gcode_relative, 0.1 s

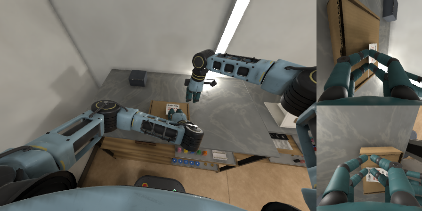R 542 -121 150, -8 1 -100, -100 -1 8, 4, tips 19 -10 131, 19 10 131, -19 10 131, -19 -10 131. L 449 -30 119, 77 25 -59, 61 0 79, 0, tips 19 4 129, 19 -6 129, -19 -6 130, -19 4 130. Base. Head 7 53. Camera 128 8 614, 60 7 -80, 12 -99 0

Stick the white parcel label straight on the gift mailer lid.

T1 G91 G1 X0.0 Y0.0 Z0.0 A0.0 B0.0 C0.0 S4.4
T2 G91 G1 X0.4 Y0.4 Z-0.8 A0.0 B0.0 C0.0 S0.4
